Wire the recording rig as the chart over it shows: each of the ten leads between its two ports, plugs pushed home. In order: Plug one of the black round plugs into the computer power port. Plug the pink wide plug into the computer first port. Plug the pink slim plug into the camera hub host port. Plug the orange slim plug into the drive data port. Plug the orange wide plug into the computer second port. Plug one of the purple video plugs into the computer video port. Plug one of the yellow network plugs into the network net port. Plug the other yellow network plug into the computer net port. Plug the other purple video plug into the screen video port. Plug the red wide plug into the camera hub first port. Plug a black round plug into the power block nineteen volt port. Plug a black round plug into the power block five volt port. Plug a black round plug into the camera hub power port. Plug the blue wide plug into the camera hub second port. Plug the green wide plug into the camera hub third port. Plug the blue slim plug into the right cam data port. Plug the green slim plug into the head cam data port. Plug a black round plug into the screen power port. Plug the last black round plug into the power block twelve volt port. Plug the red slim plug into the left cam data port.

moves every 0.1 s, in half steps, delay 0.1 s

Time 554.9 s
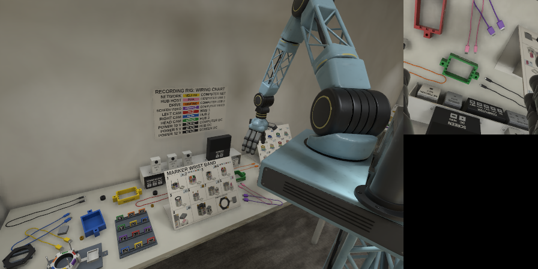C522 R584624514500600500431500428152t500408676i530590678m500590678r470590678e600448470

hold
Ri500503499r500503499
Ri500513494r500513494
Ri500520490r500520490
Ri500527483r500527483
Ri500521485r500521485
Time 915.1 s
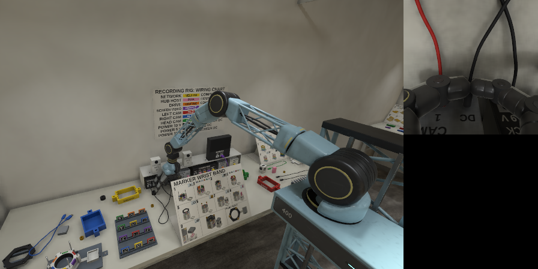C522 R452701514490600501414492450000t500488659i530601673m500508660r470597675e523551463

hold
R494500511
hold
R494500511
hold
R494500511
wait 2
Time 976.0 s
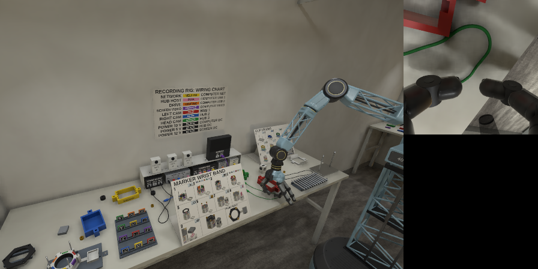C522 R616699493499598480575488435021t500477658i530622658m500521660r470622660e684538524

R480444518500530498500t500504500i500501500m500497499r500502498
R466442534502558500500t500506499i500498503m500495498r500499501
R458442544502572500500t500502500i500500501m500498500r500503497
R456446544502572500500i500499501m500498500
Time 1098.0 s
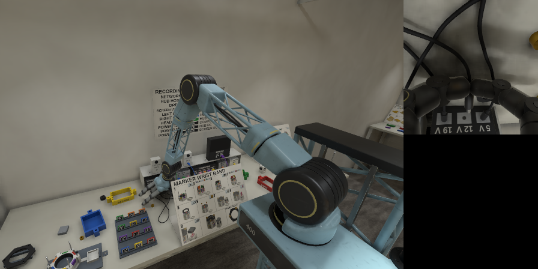C522 R440702490471593524418489444000t500488658i530611667m500508660r470611667e494532441

R483490521478506477500r500492505
R485494523478506477500i500496502r500492505
R484496525478508477500i500495502r500493504
R482498525478508479500
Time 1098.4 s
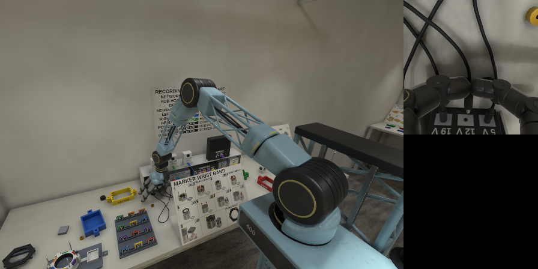C522 R437700494489599509414495449000t500488658i530603672m500508660r470603673e493536443

R486498519483506484500i500495502
Ri500495502r500498501
hold
hold
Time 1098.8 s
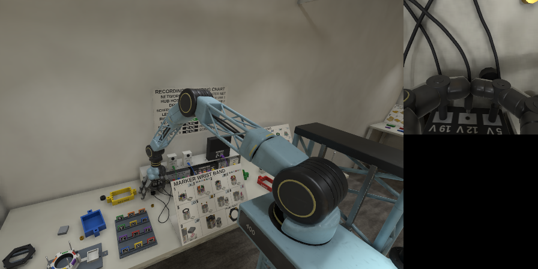C522 R435700498501600498412500453000t500488658i530598675m500508660r470599675e492546445

hold
R500500502
R497502505
R496506507
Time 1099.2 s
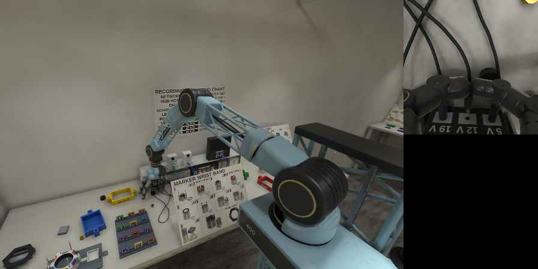C522 R435700498501600498412500453000t500488658i530595676m500508660r470597676e492546445

R496508509
R496506509
R496502509
R496500507
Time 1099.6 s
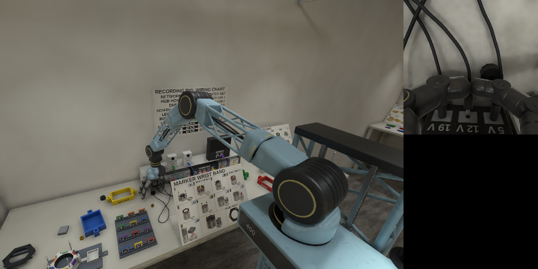C522 R434701500501600498412500453000t500488658i530595676m500508660r470597676e491549446

R494498507
R496500507
R497500505
hold
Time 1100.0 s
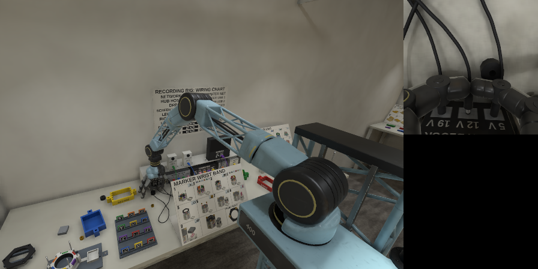C522 R433701502501600498412500453000t500488658i530595676m500508660r470597676e491550446

R500500502
R500500502
hold
Rm500492495r500499500
Rm500491495
Rm500490494r500499500
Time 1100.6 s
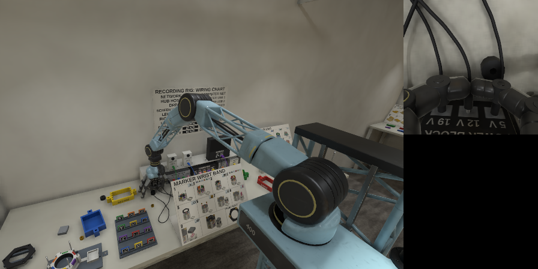C522 R432701502501600498412500453000t500488658i530595676m500508660r470596676e491551446

Rr500498501
hold
hold
R500500502
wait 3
R498500502
hold
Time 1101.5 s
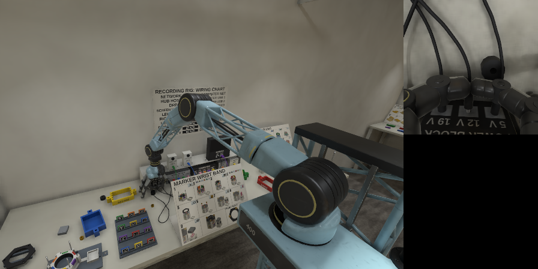C522 R432701502501600498412500453000t500488658i530595676m500508660r470594677e491551446

hold
hold
R499498504504498501500t500510494i500502500m500485490r500502499
R496496507509496504500t500513492i500501500m500480487
